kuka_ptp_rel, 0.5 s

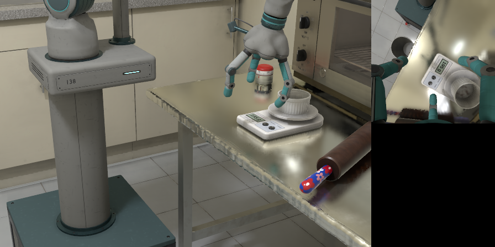R joints -42 31 16 74 3 73 -49, 475 345 118, -21 -11 -97, -1 99 -11, 134, tips 0 -77 179, 66 38 179, -66 39 179. Camera 1527 -422 569, -81 44 -39, 47 88 0

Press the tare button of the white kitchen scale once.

PTP_REL {A1 1.07, A2 3.93, A3 -0.02, A4 -2.55, A5 0.45, A6 2.30, A7 -1.16}
GRIP(134.7)
